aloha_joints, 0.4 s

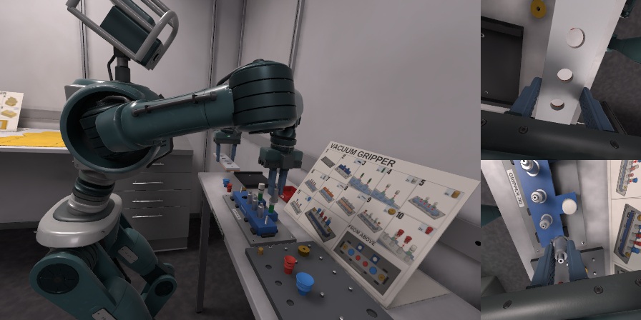R joints 112 44 -108 105 -75 84 -34, 446 -185 118, -1 1 -100, 100 3 -1, 17. L joints 98 55 -91 118 -84 93 -26, 396 215 104, 0 1 -100, -100 -1 0, 56. Torso joints 369. Base. Camera 149 -727 345, 31 92 -24, 95 -29 10
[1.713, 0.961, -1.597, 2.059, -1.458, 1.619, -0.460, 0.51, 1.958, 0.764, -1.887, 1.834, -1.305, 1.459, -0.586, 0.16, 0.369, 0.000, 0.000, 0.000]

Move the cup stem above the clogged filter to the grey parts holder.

[1.717, 0.960, -1.594, 2.058, -1.454, 1.624, -0.460, 0.45, 1.989, 0.970, -1.942, 1.752, -1.342, 1.512, -0.864, 0.08, 0.368, 0.000, 0.000, 0.000]
